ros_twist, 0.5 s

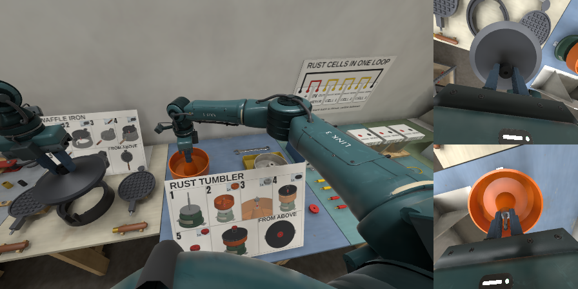R 553 -34 180, 0 -1 -100, 99 -11 0, 16. L 497 306 289, 1 0 -100, -1 -100 0, 27. Base. Head -16 41. Camera 110 -23 618, 73 -21 -66, -27 -96 0

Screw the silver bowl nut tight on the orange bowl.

right_twist: {linear: {x: 0.000, y: 0.000, z: 0.000}, angular: {x: 0.01, y: -0.01, z: -2.02}}
right_gripper: {position: 0.000}
left_twist: {linear: {x: 0.000, y: 0.000, z: 0.000}, angular: {x: 0.00, y: 0.00, z: 0.00}}
left_gripper: {position: 0.001}
cmd_vel: {linear: {x: 0.000, y: 0.000}, angular: {z: 0.000}}
head: {pan: 0.00, tilt: 0.00}
